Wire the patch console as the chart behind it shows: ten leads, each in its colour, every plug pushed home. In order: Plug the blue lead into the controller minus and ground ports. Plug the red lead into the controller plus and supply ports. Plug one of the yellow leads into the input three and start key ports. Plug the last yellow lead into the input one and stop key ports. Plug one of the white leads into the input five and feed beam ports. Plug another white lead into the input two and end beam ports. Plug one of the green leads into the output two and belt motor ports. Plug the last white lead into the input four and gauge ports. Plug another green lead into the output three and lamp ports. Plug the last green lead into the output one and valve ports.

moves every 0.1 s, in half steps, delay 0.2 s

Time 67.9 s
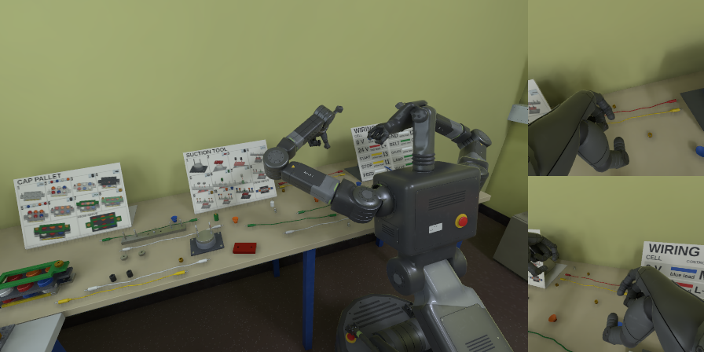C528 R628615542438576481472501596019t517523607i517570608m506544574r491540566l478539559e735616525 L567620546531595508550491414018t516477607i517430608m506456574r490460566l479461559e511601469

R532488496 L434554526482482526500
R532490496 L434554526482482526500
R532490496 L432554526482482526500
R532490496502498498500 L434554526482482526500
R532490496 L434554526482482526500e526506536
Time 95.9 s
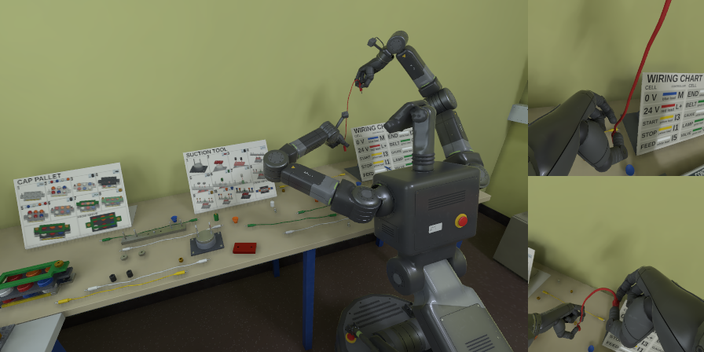C528 R611555556470595490472501596002t518534607i518556608m507545563r490543556l478541551e682568520 L598620552571567521529500404013t518473606i518434607m506456566r490458558l478459553e510604470

Lm500500505r500500504l500500503
Lr500500502l500500502
Lr500500502l500500502
L498502498
L496506498500500502500r500500502
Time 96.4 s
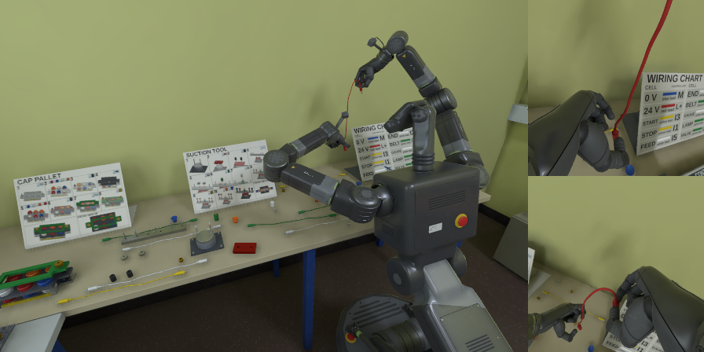C528 R611555556470595490472501596002t518534607i518556608m507545563r490543556l478541551e682568520 L598620552571567521529500404019t517477606i517430607m506457574r490459564l478460558e510604470

L494516496
L494522496500500502500r500501501
L492528496e496506494
L494526496500500502500e496504494
L496516498e498506498
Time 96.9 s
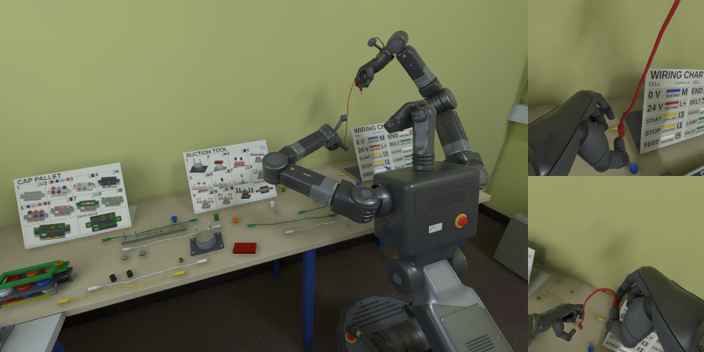C528 R611555556470595491472501596002t518534607i518556608m507545563r490543556l478541551e682568520 L596624552571568521529500404019t517477606i517430607m506457574r490460566l478461559e509606469

L500504498e500506502
hold
hold
R502496498t500503499i501493496
hold
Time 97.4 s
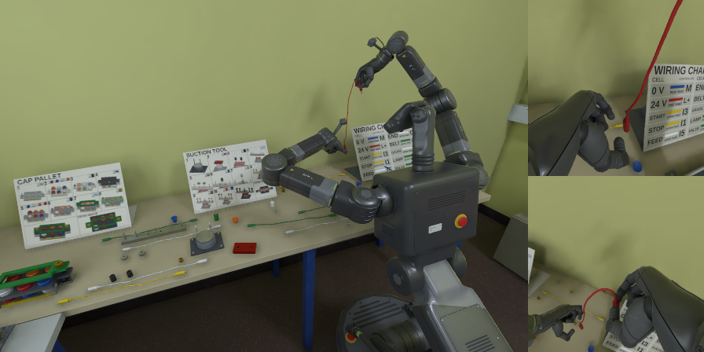C528 R611555556470595490472501596002t518534607i518556608m507545563r490543556l478541551e682568520 L595627552570568521529500404019t517477606i517430607m506457574r490460566l478461559e508607468

hold
hold
hold
L506496500498502496500
L510494502496502494500
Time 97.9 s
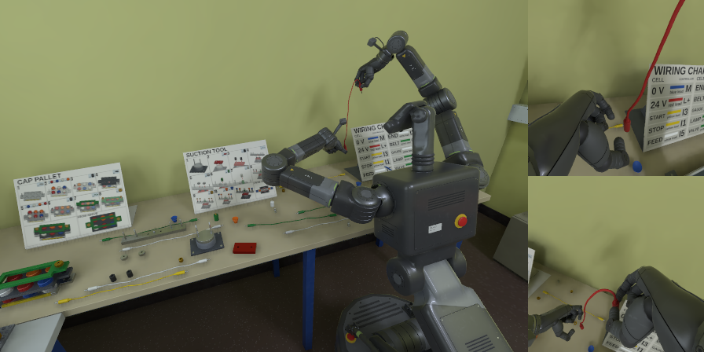C528 R611554556470595491472501596002t518533607i519556608m507545563r490543556l478541551e682568519 L595627552570568521529500404019t517477606i517430607m506457574r490460566l478461559e508607468

L512494504496502494500
L514494504496500496500
L516494504498500498500
L516494502
L510494500
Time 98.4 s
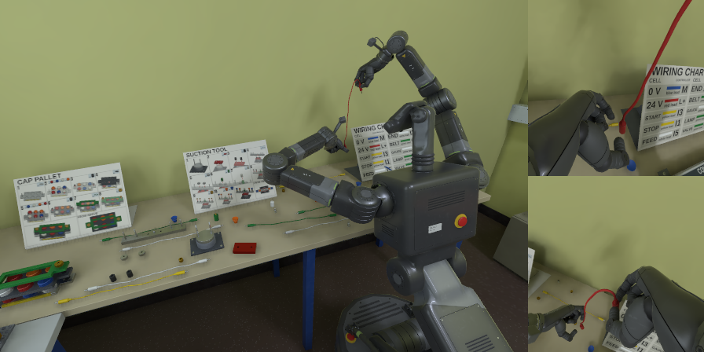C528 R611555556470595491472501596002t518533607i519556608m507545563r490543556l478541551e682568519 L598626552573566518528496404019t517477606i517430607m506457574r490460566l478461559e509607470

hold
hold
hold
L506498500t501495500i501505500
L510496500
hold
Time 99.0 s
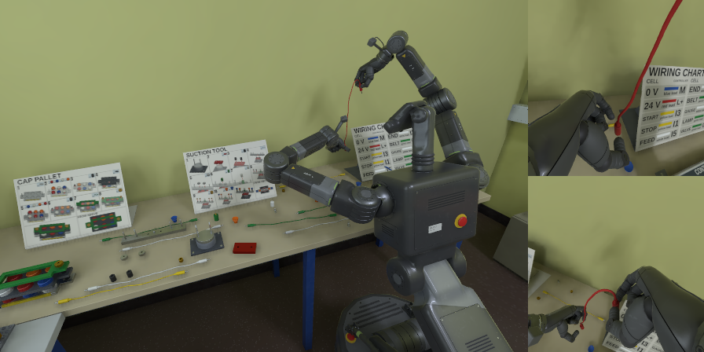C528 R611555556470595491472501596002t518533607i519556608m507545563r490543556l478541551e682568519 L599625553573566518527496404019t517477606i517430607m506457574r490460566l478461559e510606471

Lt500498500i500505500
hold
Lt500498500i500505500
Lt500497500i501505500
Lt500497500i501505500
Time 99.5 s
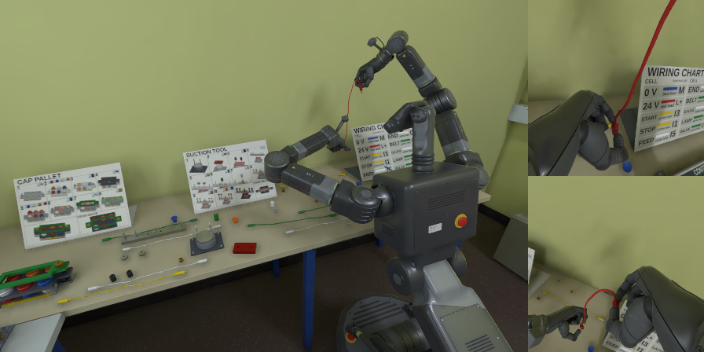C528 R611555556470595491472501596002t518533607i519556608m507545563r490543556l478541551e682568519 L600625553573566518527496404010t517472606i518437608m506457574r490460566l478461559e511606472

Lt500496500i501505500
Lt500496500i500505500
Li500505500
Lt500499499i500502499r500500499
Lt501497497i501504497m500500498r500500497l501500498
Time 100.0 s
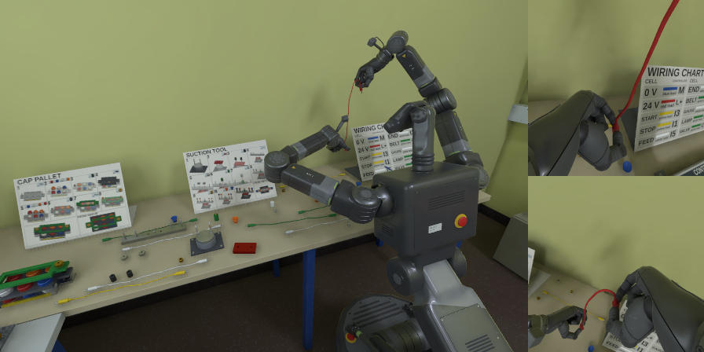C528 R611555556470595490472501596002t518533607i519556608m507545563r490543556l478541551e682568519 L600625553573566518527496404002t517467607i518443608m506457574r490460566l478461559e511606472

Lt501494496i501506495m500500497
Lm500500497r500500497l501500497
Lt500493497i502508496m500500497r500500497
Lm500500497r500500497l501500498
R504502498 Lt500494497m500500497r500500497l500500498
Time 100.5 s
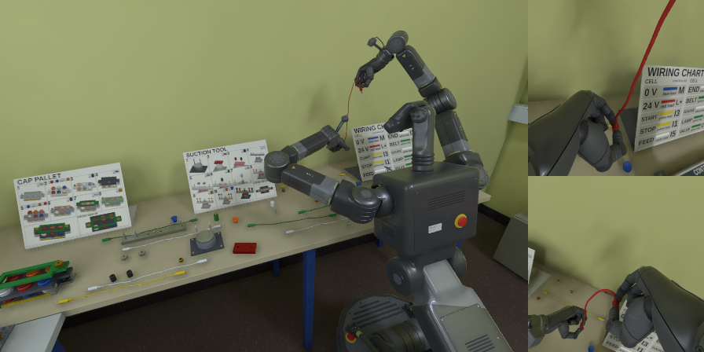C528 R611555556470595490472501596002t518533607i519556608m507545563r490543556l478541551e682568519 L600625553573566518527496404001t518466606i518443608m507456571r490460563l479461557e511606472

R508522494500500504500 L496490492i501507496m500500497r500500497l500500498
R516546492498500510500 L488482486500500504500t500495497m500500497l500500498
R526570490496500514500 L482472478500500506500t500495498m500500497r500499497l500499498
R530586488494500518500 L480466474500500506500t500496498i500506497m500500497l500499498
R528594484492500518500 L478464470500500508500m500499498
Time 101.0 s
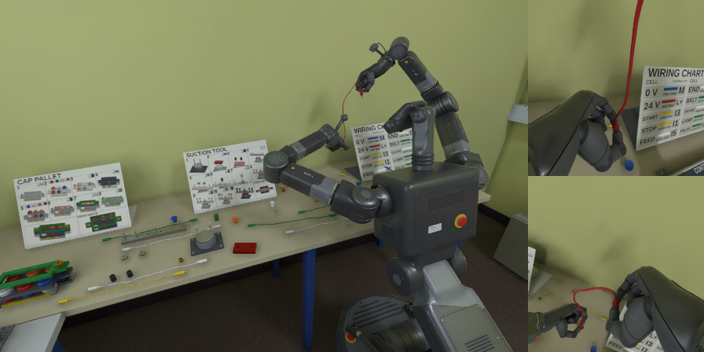C528 R612561555466593490472500596002t518533607i519556608m507545563r490543556l478541551e687572523 L598623551572567518528496404001t518466606i520444608m507456566r490460559l479461553e510606470

R526596482492498518500 L478464470500500508500m500499498r500499499l500499499
R520596480494498518500e578580519 L480462470500500508500e496482474
R512596478494500516500 L484460470500500508500r500499499l500499499e494480476
R506596476494500514500 L490456472500500508500r499499499e498476480
R500598476496498514500 L496458472500500506500r499498499
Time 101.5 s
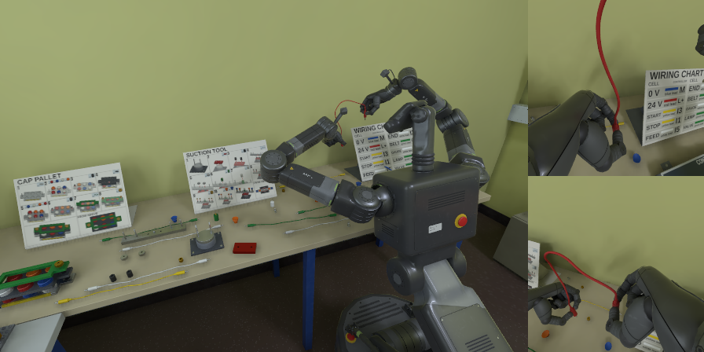C528 R618586551451586486472500596002t518533607i519556608m507545563r490543556l478541551e709593532 L592614544567571519528498404002t518466607i519444608m507455563r490459557l478459551e507602463

R496596476496498514500 L502456474498500506500
R492590474496500512500 L506456476498500506500
R494578476496500510500 L508460478500500506500
R496560482496500508500 L506470482500500506500
R498534490 L502482490
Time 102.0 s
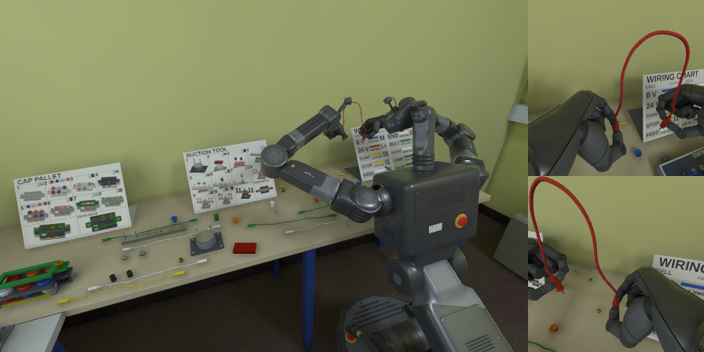C528 R616612545441579483472500596002t518533607i519556608m507545563r490543556l478541551e721611532 L591603538563575518529500404002t518466607i519444608m507455563r490457556l478458551e508595460

R498510494
hold
hold
hold
hold
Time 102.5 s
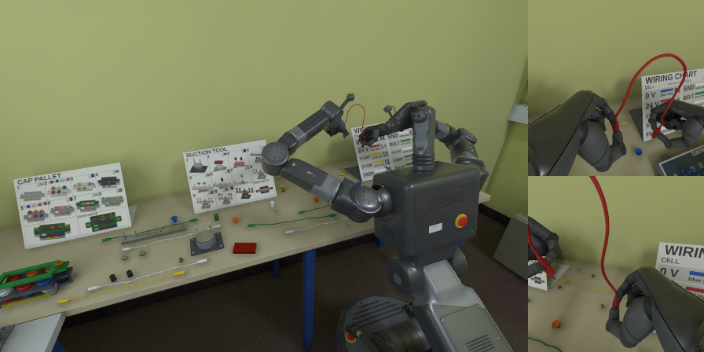C528 R616618543438577482472500596002t518533607i519556608m507545563r490543556l478541551e724616532 L592600536562576518528500404002t518466607i519444608m507455563r490457556l478458551e509593460

B499500500
B492500498
B478500493
B463500488
B451500485
B443500483
